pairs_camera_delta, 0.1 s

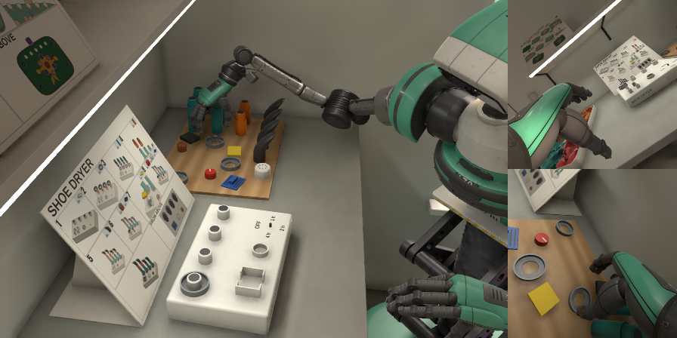R -120 -126 1532, -1 84 54, -90 23 -37, 72, tips 15 3 124, 24 90 125, 6 91 125, -10 40 66, -21 39 60. L 255 225 789, -59 56 58, 75 65 14, 96, tips 15 12 123, 21 -106 124, 4 -106 125, -13 -107 122, -28 -104 102. Base. Camera 806, 1 -84 -54

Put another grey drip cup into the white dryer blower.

R: position x=+0 y=+14 z=+30 rotation rx=+0.4 ry=-0.1 rz=+0.0 grip=-1 thumb thumb_x=+0 thumb_y=-1 thumb_z=+0 index index_x=+0 index_y=+1 index_z=+0 middle middle_x=+0 middle_y=+0 middle_z=+0 ring ring_x=+0 ring_y=+0 ring_z=+0 little little_x=+0 little_y=+0 little_z=+0 | L: position x=+0 y=+0 z=+0 | base forward=+0 left=+0 turn_left=+0.0
